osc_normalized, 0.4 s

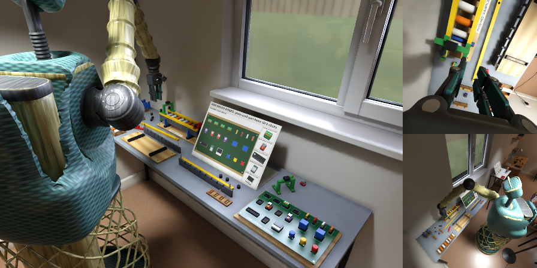R 806 -70 929, -1 0 -100, -84 55 1, 26. Base. Camera -704 -639 1515, 87 16 -47, 18 -98 -1

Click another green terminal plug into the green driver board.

[0.407, 0.084, -0.410, -0.006, -0.010, -0.286, 0.53, 0.000, 0.000, 0.000]
